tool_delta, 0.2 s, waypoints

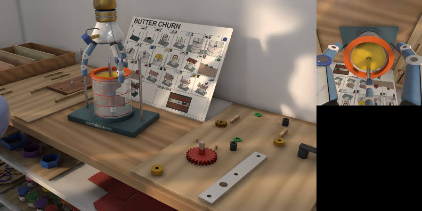R -148 315 1002, 0 100 0, -51 0 86, 136, tips 0 -76 146, 66 38 147, -65 38 147. Base. Camera 475, -1 39 92, 100 1 0

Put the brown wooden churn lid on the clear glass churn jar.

R501501490500500500502t500499500i501501500m498501500 B500500500
